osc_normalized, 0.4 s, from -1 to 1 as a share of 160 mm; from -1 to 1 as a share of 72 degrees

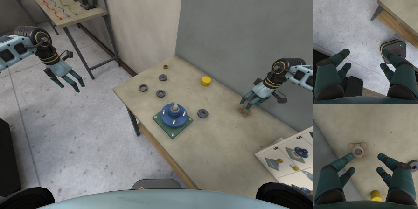R 496 -492 97, -1 1 -100, -36 93 1, 53, tips 19 -35 131, 19 35 131, -19 35 131, -19 -34 131. L 549 393 187, 0 0 -100, -34 -94 0, 71, tips 19 44 131, 19 -43 131, -19 -44 131, -19 44 131. Base. Camera 126 -2 622, 57 -1 -82, -2 -100 0

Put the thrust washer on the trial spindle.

[0.011, -0.088, -0.117, 0.000, 0.000, 0.000, 0.06, 0.000, 0.000, 0.000, 0.000, 0.000, 0.000, 0.000, 0.000, 0.000, 0.000, 0.000, 0.000, 0.001, -0.002, 0.000, 0.000, 0.000, 0.000, -0.28, 0.000, 0.000, 0.000, 0.000, 0.000, 0.000, 0.000, 0.000, 0.000, 0.000, 0.000, 0.000, 0.000, 0.000, 0.000]
